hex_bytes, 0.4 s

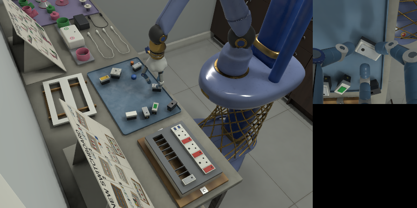R 36 869 922, 0 100 0, 100 0 -6, 36, tips 0 -26 146, 22 13 146, -23 13 146. Base. Camera 927, 3 74 67, 100 -5 0

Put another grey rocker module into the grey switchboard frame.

7EC7F78C4800800800BF9800800800800800800800800800800800800
